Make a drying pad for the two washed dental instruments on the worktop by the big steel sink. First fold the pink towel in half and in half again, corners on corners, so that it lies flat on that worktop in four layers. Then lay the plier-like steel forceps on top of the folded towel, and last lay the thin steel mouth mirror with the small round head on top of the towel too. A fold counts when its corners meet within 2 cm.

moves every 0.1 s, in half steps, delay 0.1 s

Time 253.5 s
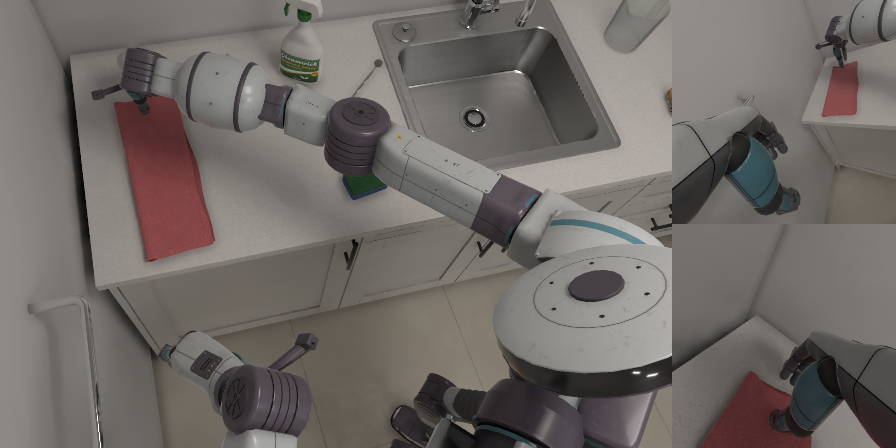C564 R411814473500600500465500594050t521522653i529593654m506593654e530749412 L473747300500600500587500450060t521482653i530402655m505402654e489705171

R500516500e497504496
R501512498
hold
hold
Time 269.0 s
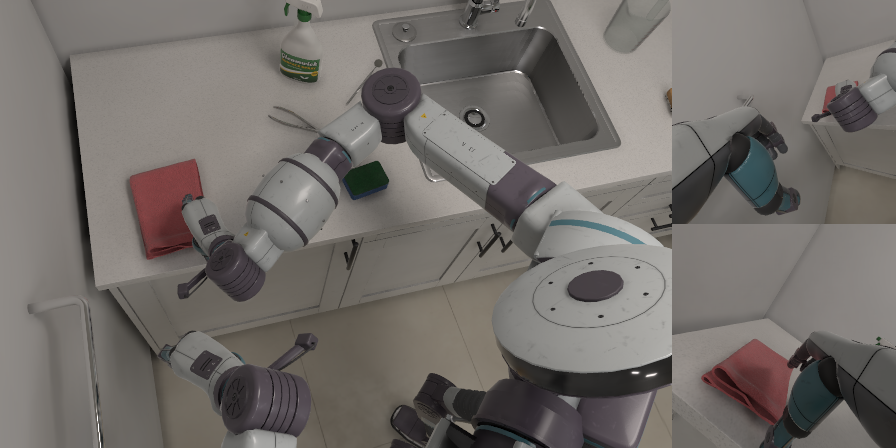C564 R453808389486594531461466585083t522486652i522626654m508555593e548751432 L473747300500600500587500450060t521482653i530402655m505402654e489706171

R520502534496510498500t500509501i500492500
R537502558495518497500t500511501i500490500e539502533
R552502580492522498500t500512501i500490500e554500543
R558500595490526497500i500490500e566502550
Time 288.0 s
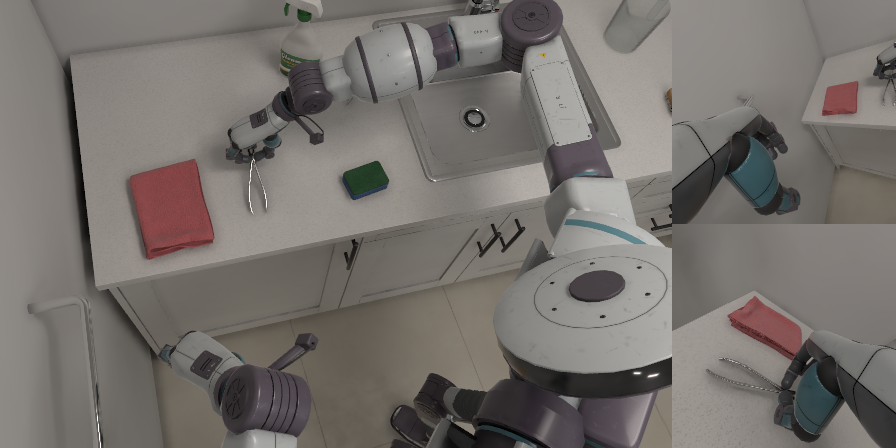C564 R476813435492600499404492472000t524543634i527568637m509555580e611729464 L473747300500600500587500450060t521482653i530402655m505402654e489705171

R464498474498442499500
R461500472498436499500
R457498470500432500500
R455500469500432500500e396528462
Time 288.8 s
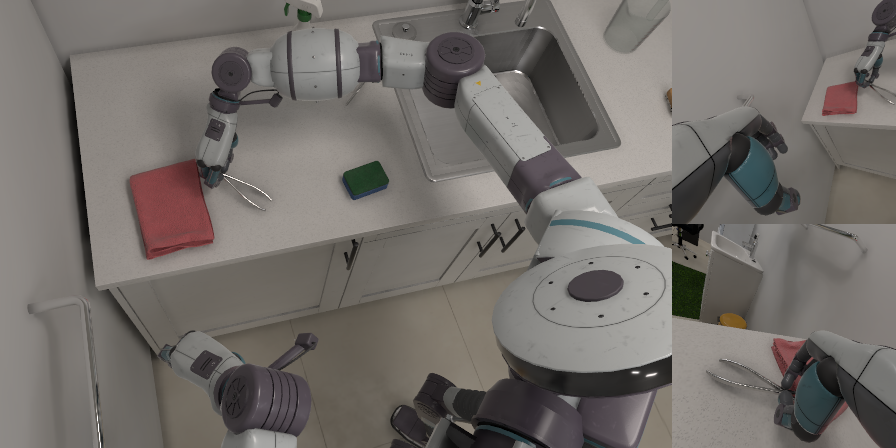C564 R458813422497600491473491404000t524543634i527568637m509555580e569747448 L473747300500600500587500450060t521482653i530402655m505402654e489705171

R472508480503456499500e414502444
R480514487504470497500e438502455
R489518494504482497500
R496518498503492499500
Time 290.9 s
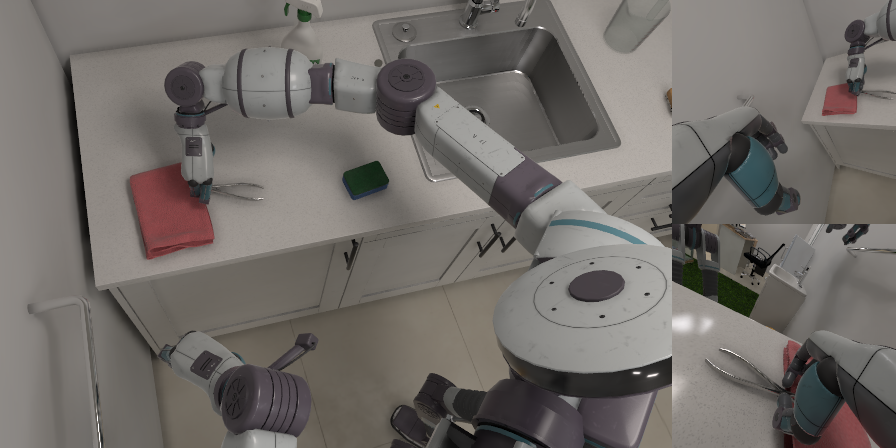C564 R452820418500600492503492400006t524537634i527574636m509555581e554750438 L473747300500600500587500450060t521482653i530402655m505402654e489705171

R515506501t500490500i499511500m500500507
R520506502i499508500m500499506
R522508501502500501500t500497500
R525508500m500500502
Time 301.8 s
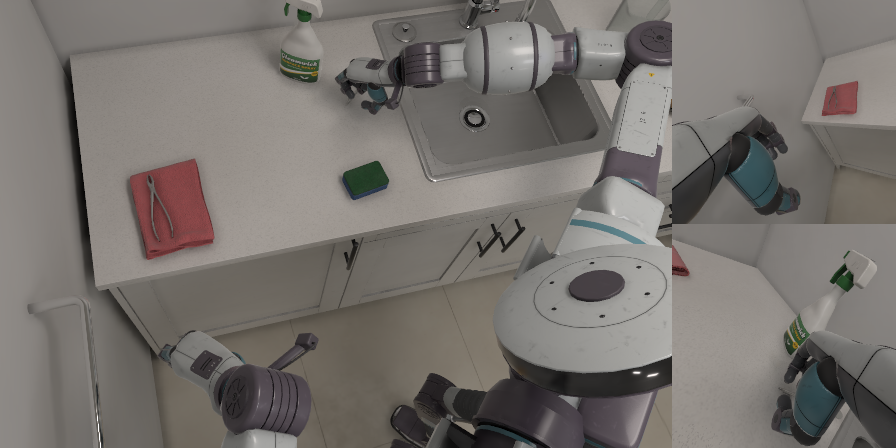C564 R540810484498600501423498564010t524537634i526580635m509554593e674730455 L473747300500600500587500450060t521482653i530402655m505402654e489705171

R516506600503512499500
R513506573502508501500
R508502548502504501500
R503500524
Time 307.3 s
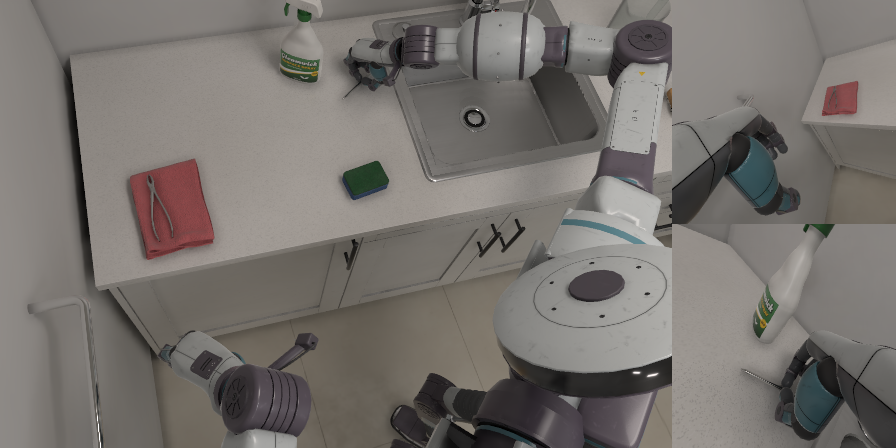C564 R543819501498600502428497569000t524547632i528567635m509556578e670731456 L473747300500600500587500450060t521482653i530402655m505402654e489705171

R500470500
R500470500i501495498
R500480500
hold
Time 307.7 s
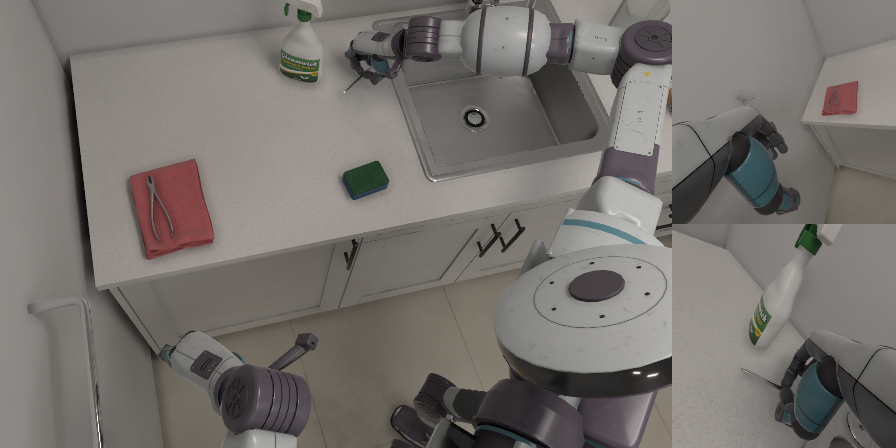C564 R543813501498600502428497569000t524547632i528567635m509556578e672730456 L473747300500600500587500450060t521482653i530402655m505402654e489705171

hold
hold
R496500486500498500500
R490498467500494500500
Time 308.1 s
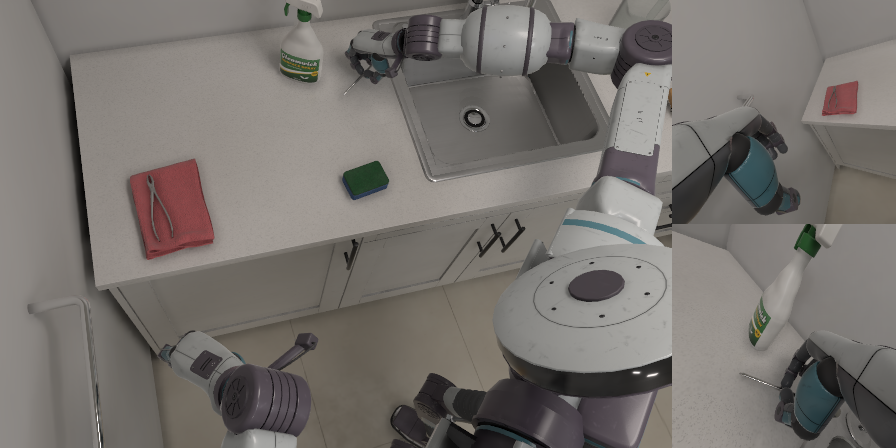C564 R543813501498600502428497569000t524547632i528567635m509556578e672730456 L473747300500600500587500450060t521482653i530402655m505402654e489705171

R483494443500492500500
R475494420500488500500
R468492399500486500500
R464492385500484500500
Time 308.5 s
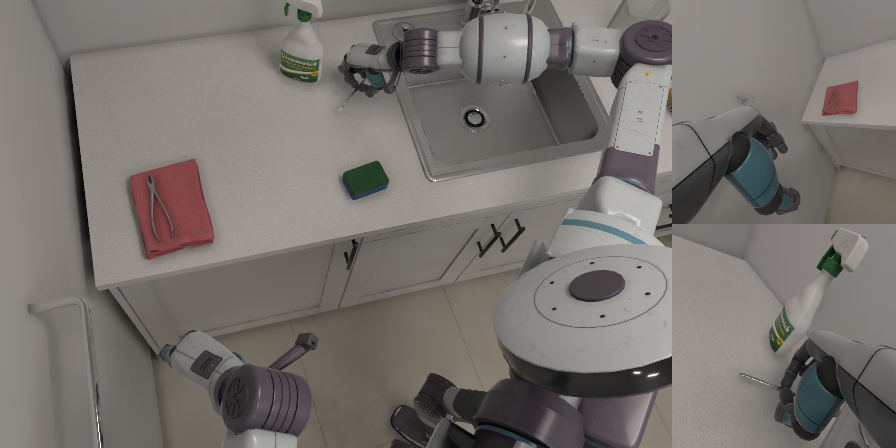C564 R539811487498600502423497564000t524547632i528567635m509556578e672730456 L473747300500600500587500450060t521482653i530402655m505402654e489705171

R464492382500482500500e476494510
R461492383498482499500e468490512
R455490389498482499500
R446494398498480499500
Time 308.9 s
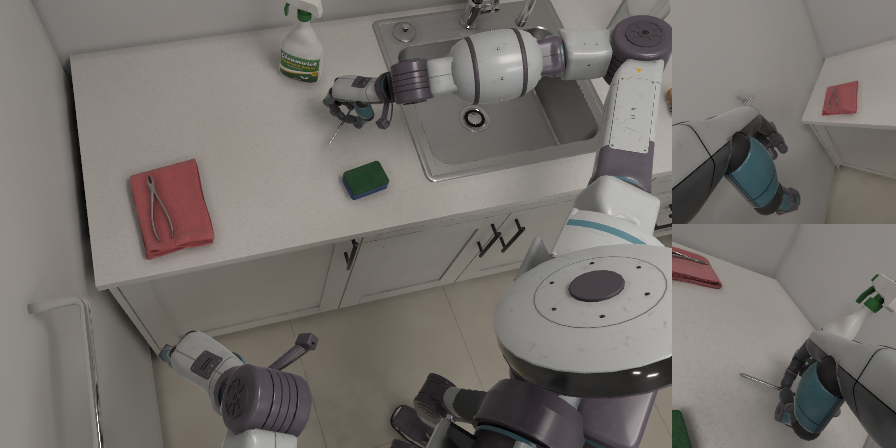C564 R530809462497600502415497553000t524547632i528567635m509556578e667729458 L473747300500600500587500450060t521482653i530402655m505402654e489705171

R427496417498476499500
R411498434498474499500
R395500450500472500500e394488520
R385500460499470502500e383486514
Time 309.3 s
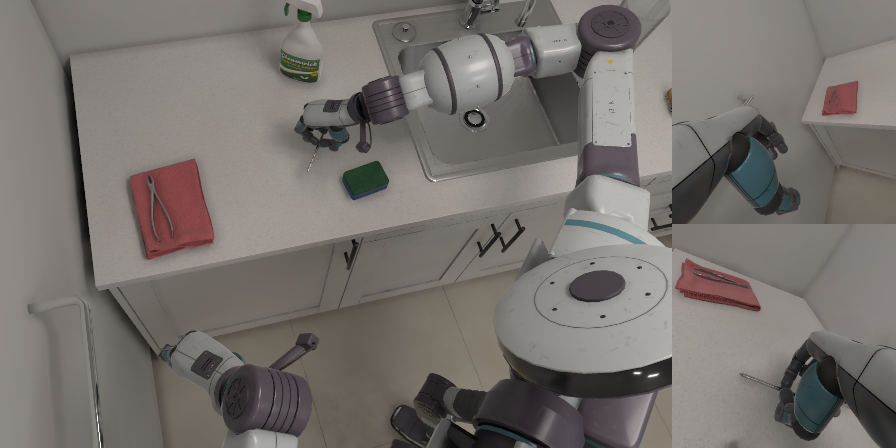C564 R513809445498600501407498537000t524547632i528567635m509556578e651729462 L473747300500600500587500450060t521482653i530402655m505402654e489705171

R380498465499470502500e380488508
R380500465500470500500e383492502
R380500465499470502500e380492494
R381500463499470502500e381492488
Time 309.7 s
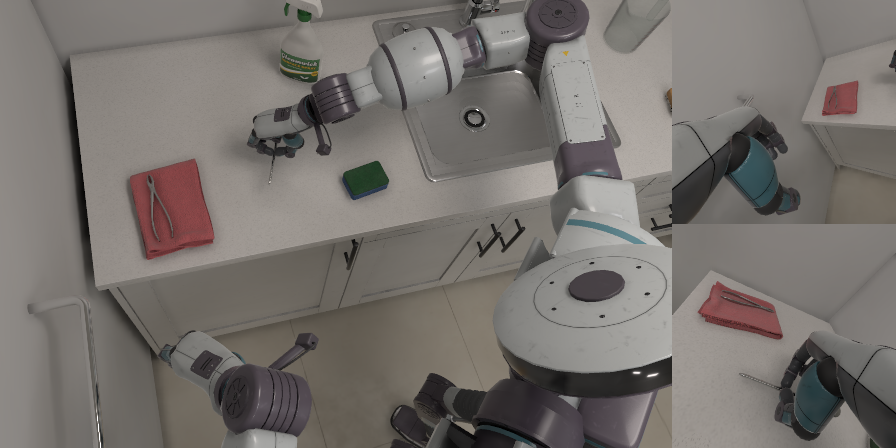C564 R487809437498600501401498515000t524547632i528567635m509556578e624726464 L473747300500600500587500450060t521482653i530402655m505402654e489705171

R386500459499470502500e382496482
R391500450499470502500t501504499i501495497e390502477
R395498441501472503500e393504471
R403498436501472503500e397506467
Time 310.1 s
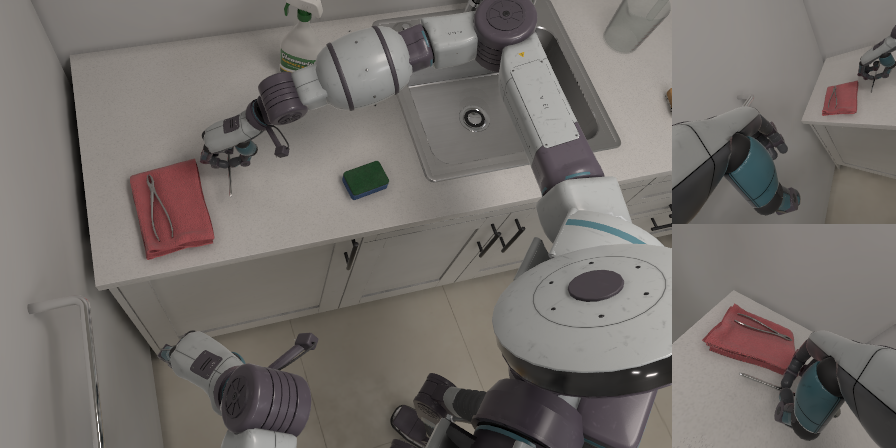C564 R462808427498600500400498492000t525546633i529566635m509556578e598725461 L473747300500600500587500450060t521482653i530402655m505402654e489705171

R414506435499474502500e407514466
R422504442501478503500e419516465
R442514455501484503500e438518471
R463520471499490502500
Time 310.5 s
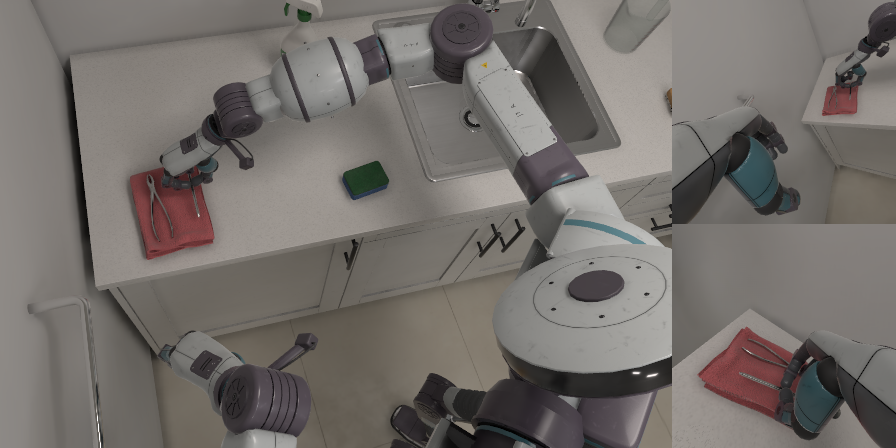C564 R444809414498600500403498474000t525547633i529566635m509556578e577727454 L473747300500600500587500450060t521482653i530402655m505402654e489705171

R483524486
R494528494
R502530501
R502524501
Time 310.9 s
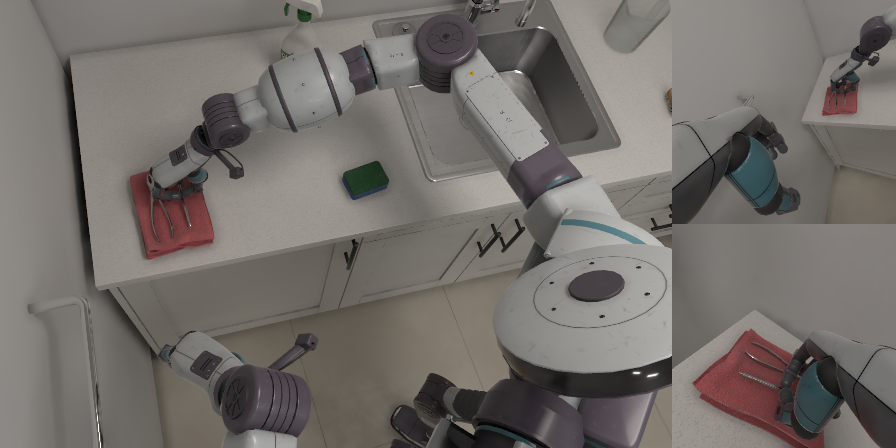C564 R440815411498600499404498471000t525547633i529566635m509556578e571731451 L473747300500600500587500450060t521482653i530402655m505402654e489705171

R500516500
R500512500
R500506500
R500502500
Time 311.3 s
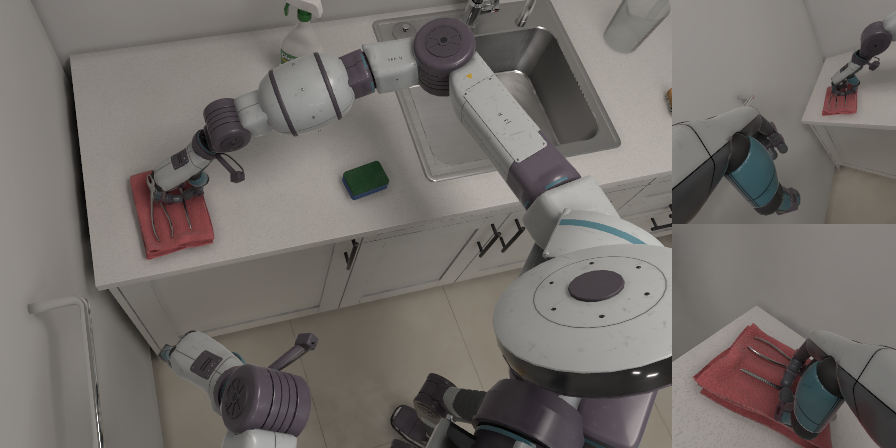C564 R440819411497600499404497471000t525547633i529566635m509556578e571734450 L473747300500600500587500450060t521482653i530402655m505402654e489705171

Rt500505498i500496498
hold
hold
hold
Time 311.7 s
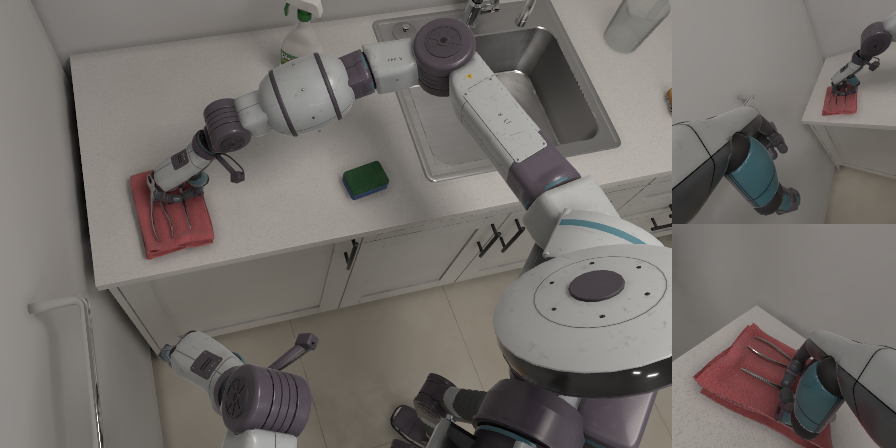C564 R440819411497600499404497471000t524547633i528567635m509556578e571734450 L473747300500600500587500450060t521482653i530402655m505402654e489705171

Ri500496498
Rt499495503i498506503m500499504
Rt496482508i496521507m500498509
Rt496474510i496527508m500499508
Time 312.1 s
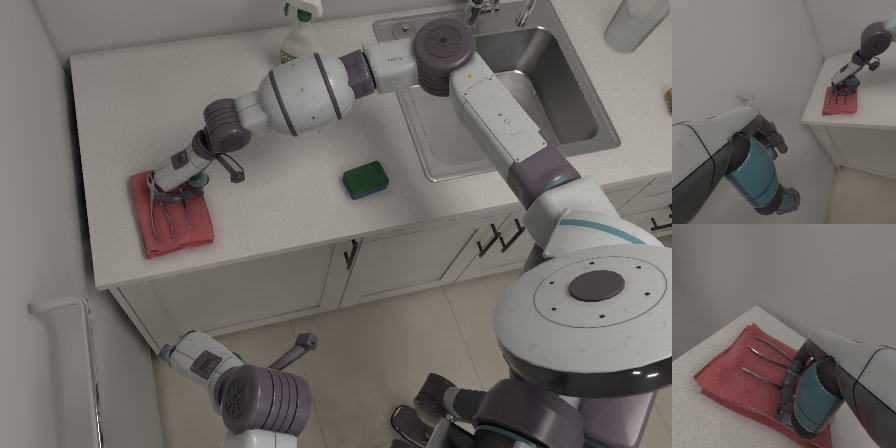C564 R440819411497600499404497471002t523542636i526573638m509555582e571734450 L473747300500600500587500450060t521482653i530402655m505402654e489705171

R500500500500498500500t499477507i496526506m500499510
Rt500481504i497520504
Rt501485502i498515502
Rt500488501
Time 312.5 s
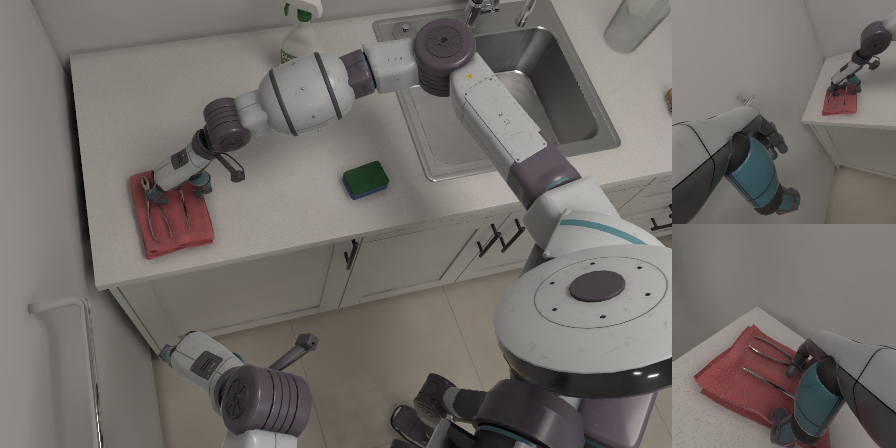C564 R440818411497600499405497470035t521520643i522599645m509554592e571734450 L473747300500600500587500450060t521482653i530402655m505402654e489705171

Rt500492500
Rt500501499
Rt501506500i500501501
Ri500500501
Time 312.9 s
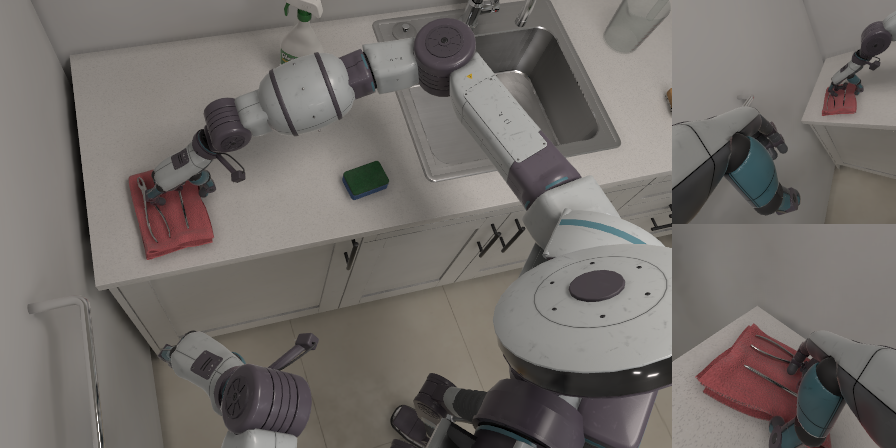C564 R440818411497600499405497470046t522512643i522604645m509554592e571734451 L473747300500600500587500450060t521482653i530402655m505402654e489705171

R500498500i500498500
R500494500t500502500i500498500
R500484500i500497500
R504464497i500496500e505474503
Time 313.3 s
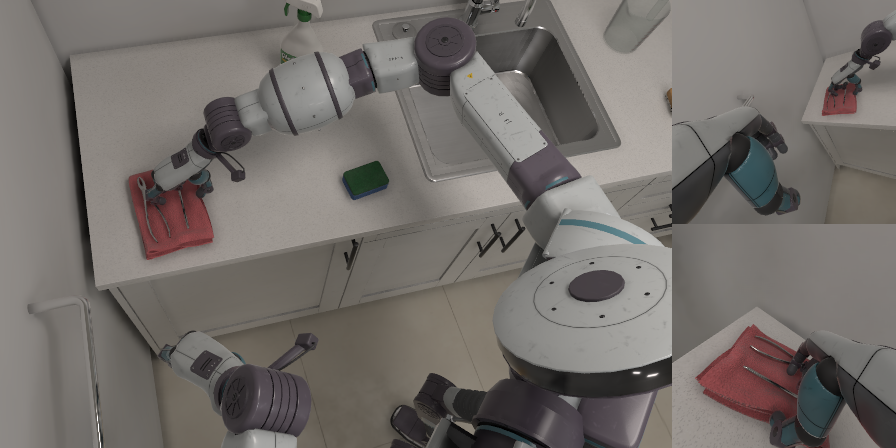C564 R440817411497600499405497470040t522517644i522603645m509554592e571734451 L473747300500600500587500450060t521482653i530402655m505402654e489705171

R511446492e512462507
R527434480
R545436467i500499499
R561434455
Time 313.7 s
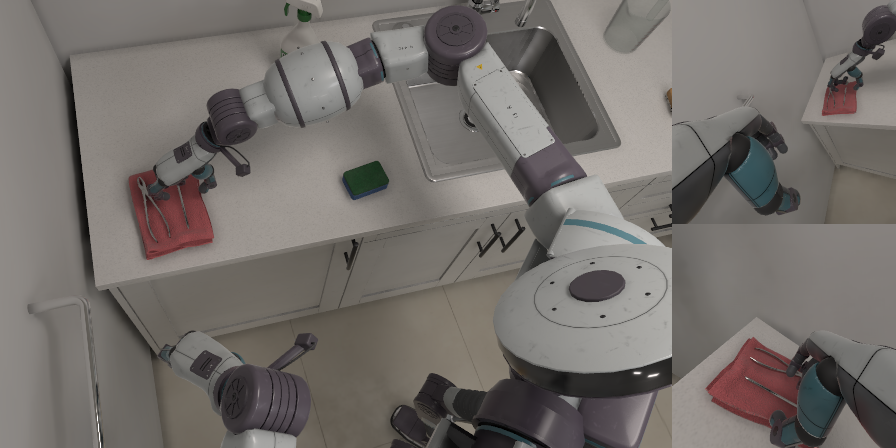C564 R444806408497600499404497471038t522518644i522599645m509554592e574727452 L473747300500600500587500450060t521482653i530402655m505402654e489705171

R573440449e550454520
R578442444
R576442443
R575446445
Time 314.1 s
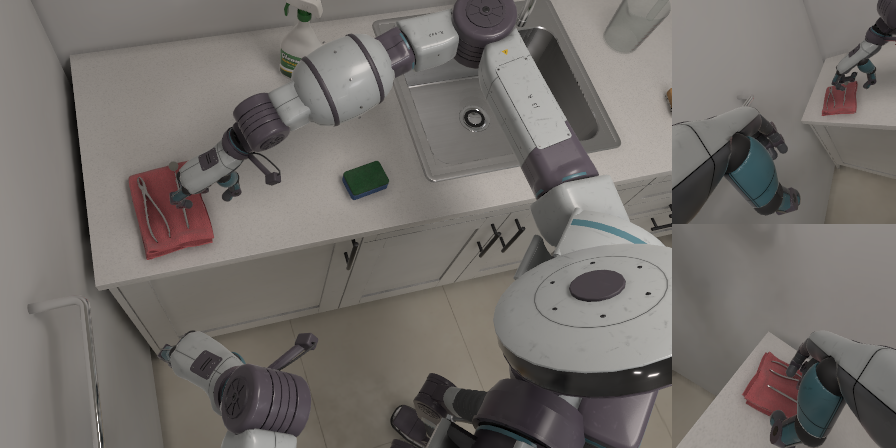C564 R462791395496600500404496471038t522518644i522599645m509554592e587717457 L473747300500600500587500450060t521482653i530402655m505402654e489705171

R566450454e536468508
R548464467
R529478477499500497500
R513494489
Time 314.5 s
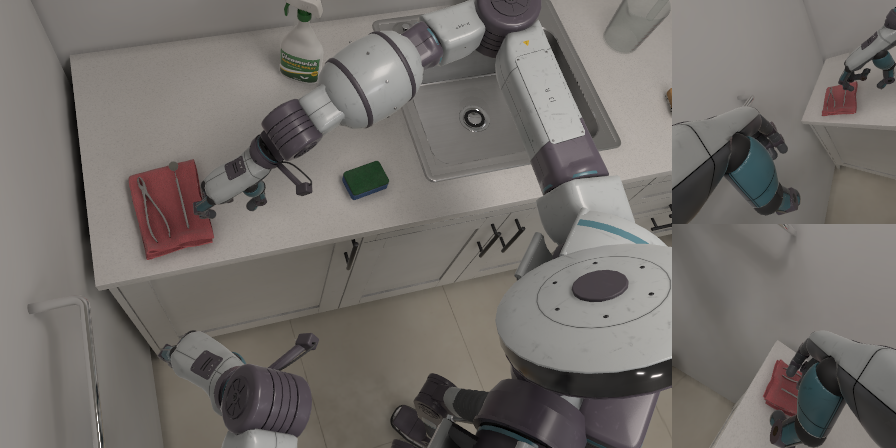C564 R472783387496600500404496471038t522518644i522599644m509554592e593712458 L473747300500600500587500450060t521482653i530402655m505402654e489705171

hold
hold
hold
R501500498
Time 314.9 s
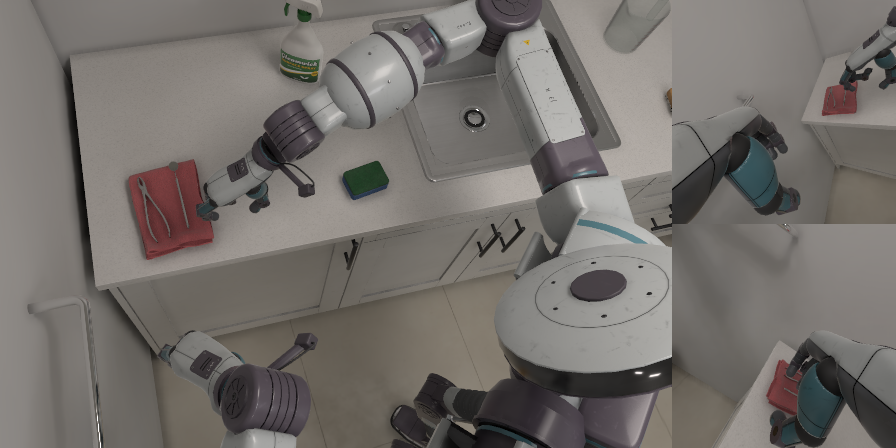C564 R473783387497600499404497471038t522518644i522599645m509554592e593712459 L473747300500600500587500450060t521482653i530402655m505402654e489705171

hold
hold
hold
hold
